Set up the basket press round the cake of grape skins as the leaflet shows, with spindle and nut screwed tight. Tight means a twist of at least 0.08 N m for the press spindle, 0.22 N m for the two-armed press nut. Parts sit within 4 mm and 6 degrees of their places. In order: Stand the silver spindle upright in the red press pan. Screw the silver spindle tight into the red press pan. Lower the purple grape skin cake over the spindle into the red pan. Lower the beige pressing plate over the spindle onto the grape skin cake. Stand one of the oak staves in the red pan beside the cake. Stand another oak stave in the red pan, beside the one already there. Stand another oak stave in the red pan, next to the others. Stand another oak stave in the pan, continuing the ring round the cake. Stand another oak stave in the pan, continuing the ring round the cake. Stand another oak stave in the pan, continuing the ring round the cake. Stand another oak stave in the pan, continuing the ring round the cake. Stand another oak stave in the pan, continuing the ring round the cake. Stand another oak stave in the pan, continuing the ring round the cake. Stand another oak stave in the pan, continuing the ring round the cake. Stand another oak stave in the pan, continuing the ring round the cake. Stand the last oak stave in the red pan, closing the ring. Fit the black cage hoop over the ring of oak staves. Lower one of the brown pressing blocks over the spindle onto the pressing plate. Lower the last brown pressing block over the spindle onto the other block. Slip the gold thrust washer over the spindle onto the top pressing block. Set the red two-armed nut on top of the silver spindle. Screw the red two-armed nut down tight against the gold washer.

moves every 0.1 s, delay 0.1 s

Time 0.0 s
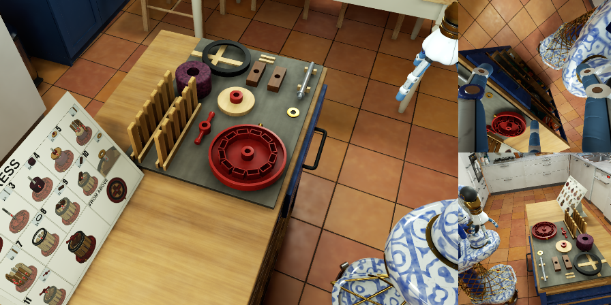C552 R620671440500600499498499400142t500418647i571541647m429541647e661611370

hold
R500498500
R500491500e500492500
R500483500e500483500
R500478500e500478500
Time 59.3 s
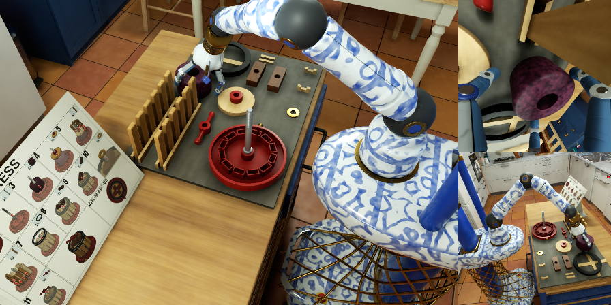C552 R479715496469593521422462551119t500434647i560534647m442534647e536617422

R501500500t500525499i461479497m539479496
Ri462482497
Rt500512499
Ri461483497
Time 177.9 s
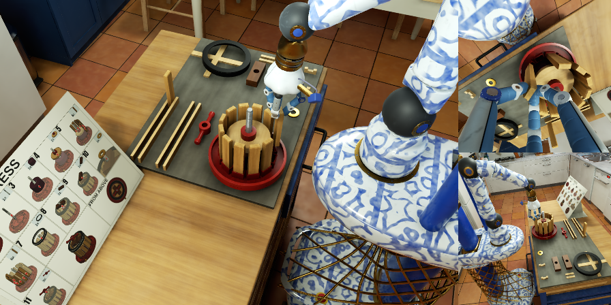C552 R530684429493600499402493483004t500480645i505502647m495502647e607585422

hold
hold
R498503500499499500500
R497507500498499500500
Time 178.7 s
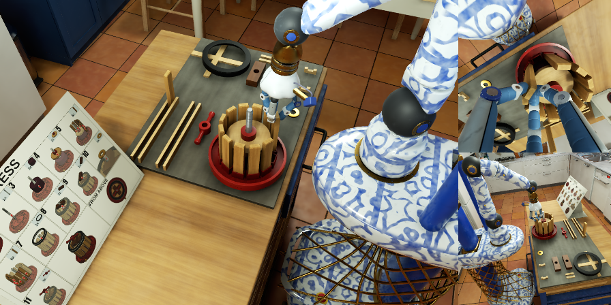C552 R529689429493600497402493482004t500480645i505502647m495502647e602584420

R500512501
R501512501
R500507500500500500500
hold
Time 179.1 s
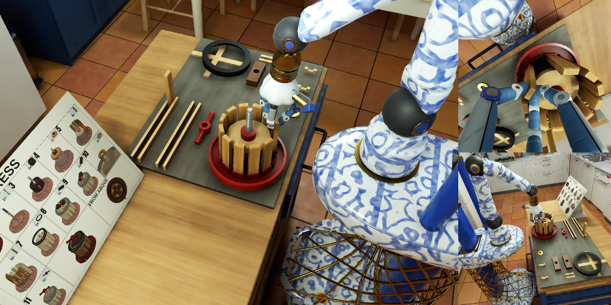C552 R529693429493600497402493482004t500480645i505502647m495502647e599584419

R500501500
hold
Rt500505497i484492488m516492488
Rt500488499i506504500m494505500
Rt500490498
Rt500489498i506505500m494505500
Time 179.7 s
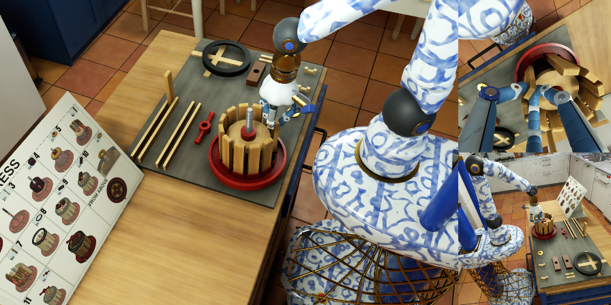C552 R529693429493600497402493482011t500474645i507502646m493503646e599584419

Rt500493501i505504501m495504501
Rt500498502i504503500
hold
Rt500502502
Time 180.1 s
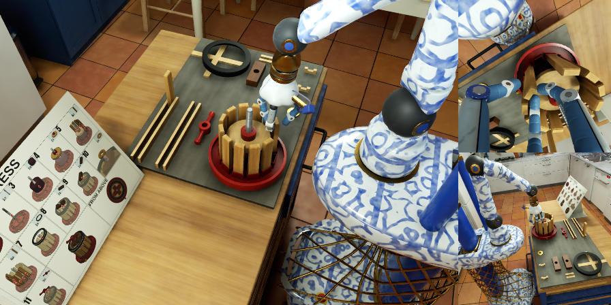C552 R529693429493600497402493482026t500466645i513507647m488508647e599584419

Rm499500500
hold
hold
hold
R500490500
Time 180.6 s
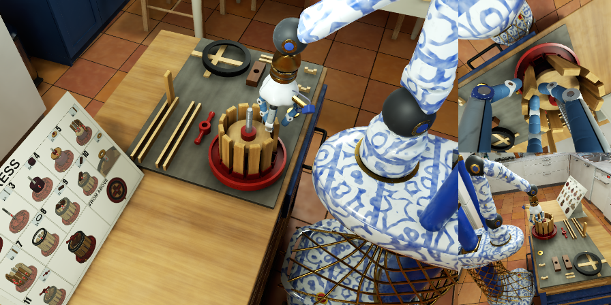C552 R529693429493600497402493482026t500468647i514508646m487508647e599584419

R499477501
R494464504500501499500
R486457510500503499500
R470467521500506499500
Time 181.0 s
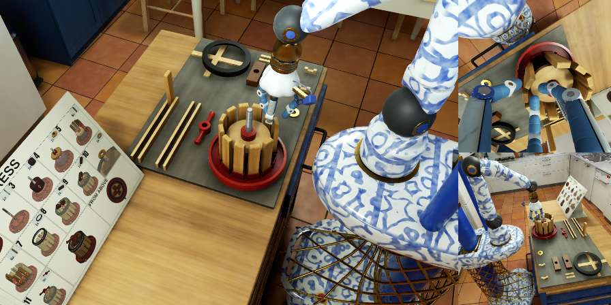C552 R527681431493600497402493484026t500468647i514508646m487508647e604584421

R456483531500509499500
R446496537500511498500
R445503539500511498500
R445505539500511499500
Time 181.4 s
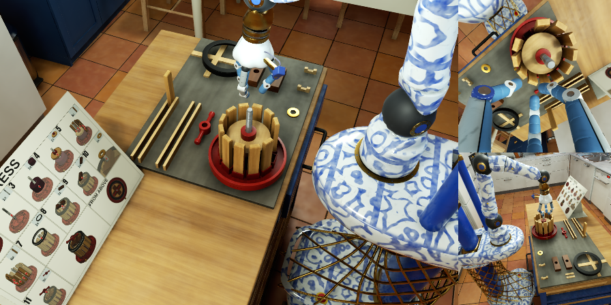C552 R508675444496600497400496497026t500468647i514508646m487508647e578588416

R446505539501512500500
R445506540501512500500e437533509
R445507539501511500500e441539515
R446509539501511501500e446544524
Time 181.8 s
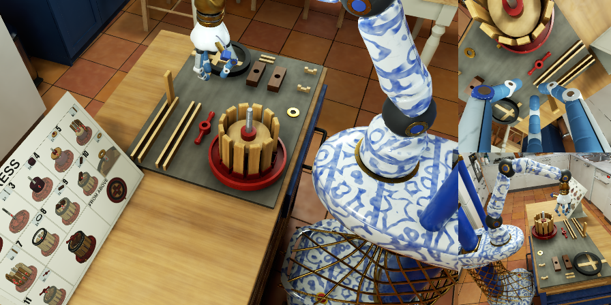C552 R484676461498600498401498515026t500468647i514508646m487508647e550602420

R449512538501511501500
R453520535501510501500
R459527530501508501500
R470525522500506501500
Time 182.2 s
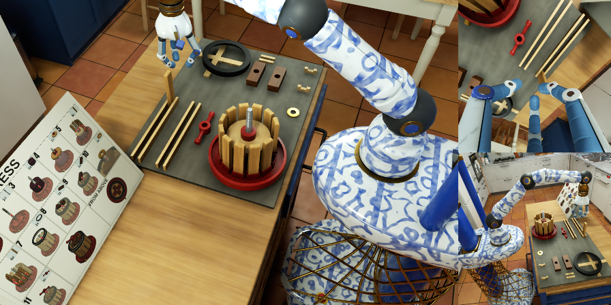C552 R463683476499600500404499529026t500468647i514508646m487508647e531626435

R481519515500504501500
R491511507
hold
hold
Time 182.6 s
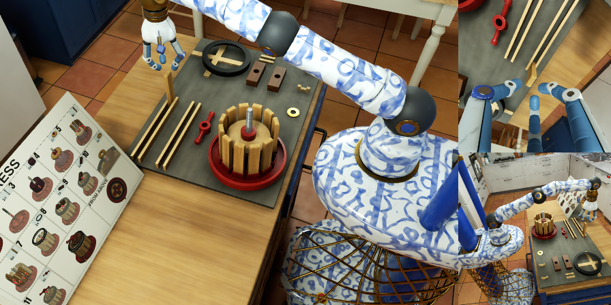C552 R456690481499600500406499534026t500468647i514508646m487508647e528637442

hold
R500508500
R500516499500501500500
R501517499
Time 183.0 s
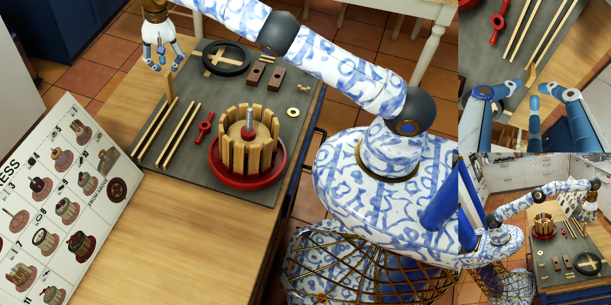C552 R456692481499600500406499534026t500468647i514508646m487508647e528637441

R501516500
R500509500
R500503500
R500500500
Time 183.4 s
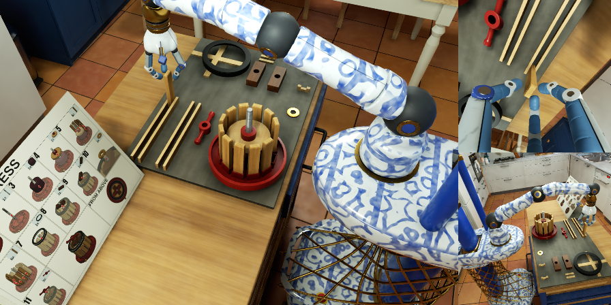C552 R456697481499600500406499534026t500468647i514508646m487508647e527636440

hold
Rt500503500i498499500m503498500
Rt500506500i496498500m505497500
hold
Rt500506500i496497500m505497500
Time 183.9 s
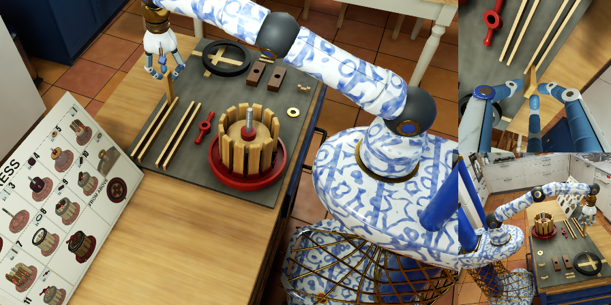C552 R456697481499600500406499534020t500472647i511507647m489506647e527636440

Rt500506500i496497500m505497500
Rt500506500i496497500m505497500
Rt500506500i495498500
Rt500505498i494497497m507496496
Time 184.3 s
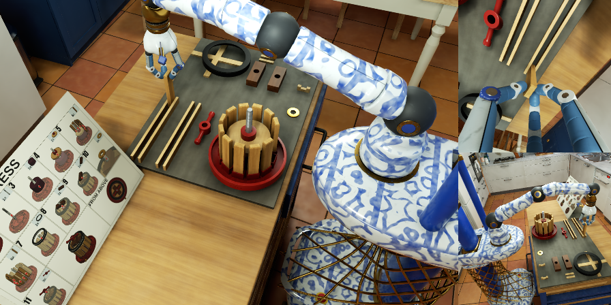C552 R456697481499600500406499534010t500478647i508504647m494504648e527636440

Rt500514493i483490488m518489486
Rt500522488i474485477m528484475
R500499500t500525486i471484474m530483472
R500494500i471484474
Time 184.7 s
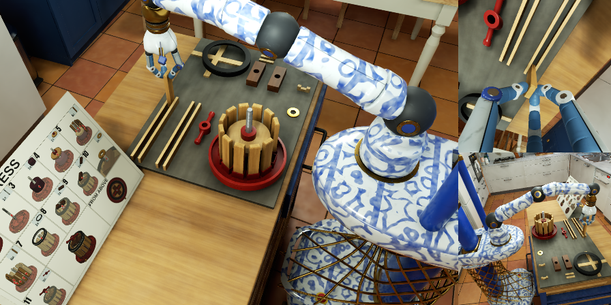C552 R456697481499600500406499534005t500480646i506503646m496502646e527636440

R500488500m530483473
R501482500
R503479498
R513478490
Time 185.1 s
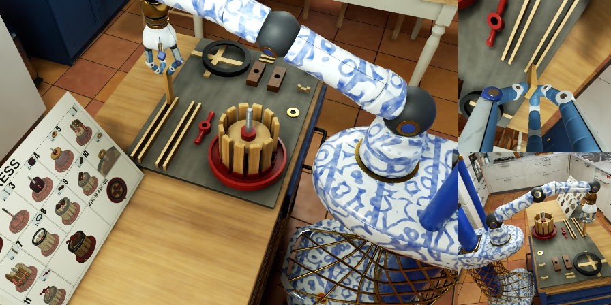C552 R456692481499600500406499535004t500481646i506503646m496502646e528635441

R525479480
R540485475
R550492476i472484475e534446460
R555496478
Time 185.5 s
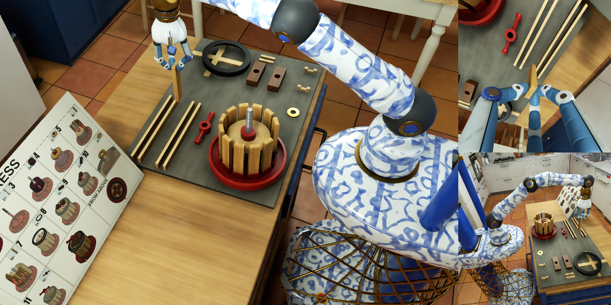C552 R470685473498600500406498535004t500481646i506503646m496502646e540611425

R555497478
R555498478
R555498478501500498500
R555498479
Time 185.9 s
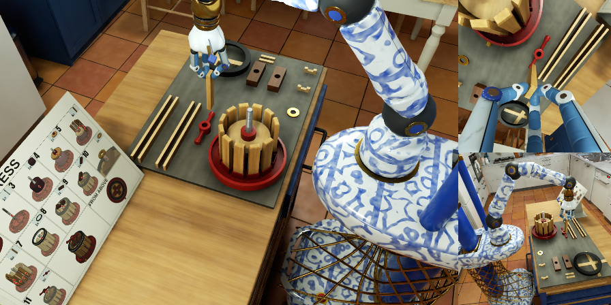C552 R494684463497600500406497535004t500481646i506503646m496502646e561595416

R554498479500500499500
R555497479
R555497477
R551498472
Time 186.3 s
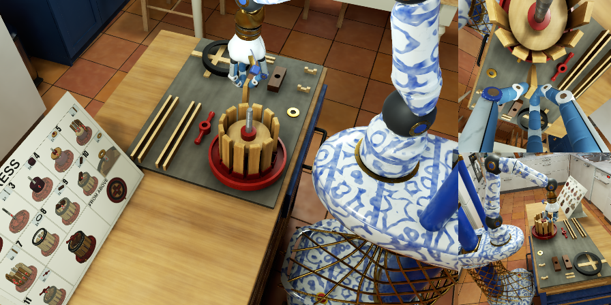C552 R518683454497600501406497535004t500481646i506503646m496502646e588585418

R546498466
R536498457500501499500
R525499450
R508500449
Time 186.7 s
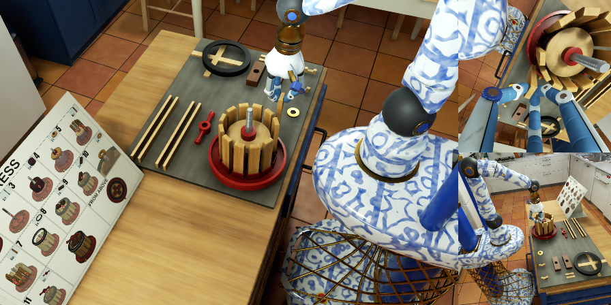C552 R536683437497600501406497535004t500481646i506503646m496502646e612585424

R493501452
R483502469
R479503489
R485502499
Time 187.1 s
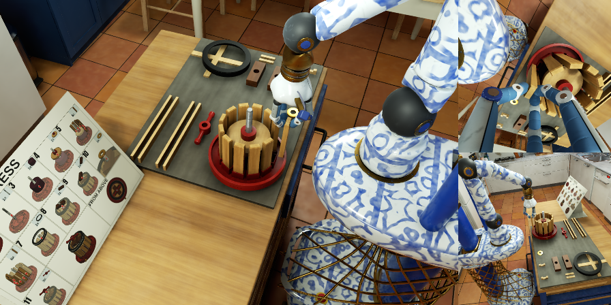C552 R533684421498600501406498535004t500481646i506503646m496502646e606584421

hold
hold
R497502501499500500500
R493505503499500498500
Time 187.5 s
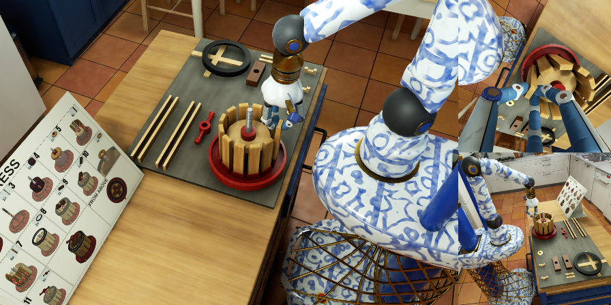C552 R530684421498600501406498535004t500481646i506503646m496502646e603584420

R494506503
R498507501
R501509500
R501512500
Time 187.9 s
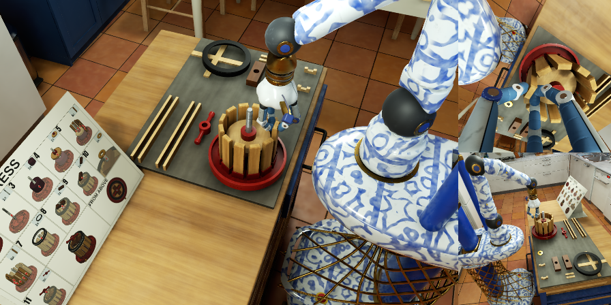C552 R529687422500600500406500535004t500481646i506503646m496502646e599584419

R500513500
R500512500
R500507500
hold
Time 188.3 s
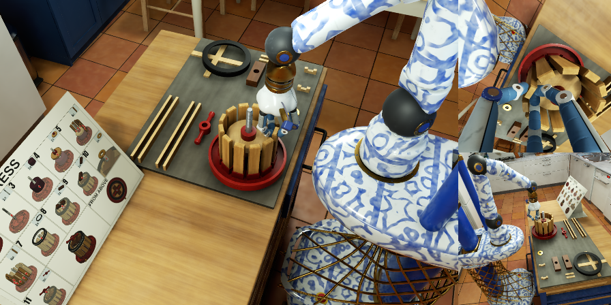C552 R529693422500600500406500535004t500481646i506503646m496502646e596584417

hold
Rt500489499i505504500m497501498
Rt500490498i507505501m493504500
Rt500492497i507505501
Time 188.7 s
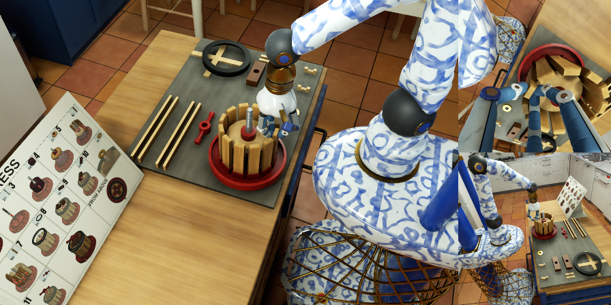C552 R529693422500600500406500535012t500474645i509504645m494503645e596584417

Rt500489500m493505502
Rt500495502
Rt500498503
hold
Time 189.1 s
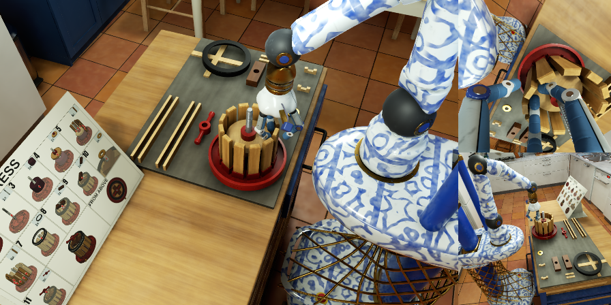C552 R529693422500600500406500535026t500466646i513507646m487507647e596584417

hold
hold
hold
hold
R500489500t500503500i513507500m487507500
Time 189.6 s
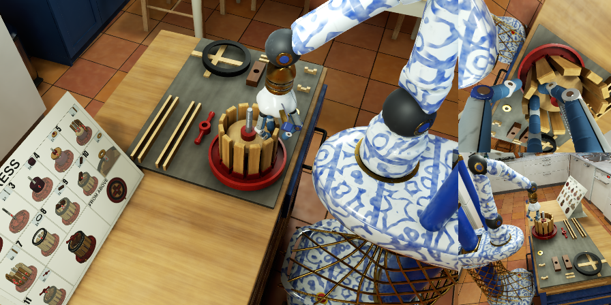C552 R529693422500600500406500535026t500468646i513507646m487508647e596584417

R500477500t500497500i517510500m482510500
R500463502t500491500i520512500m480512500
R498454508500499500500t500485500i519511500m482511500
R494459525500497500500t500483500i517510500m483510500
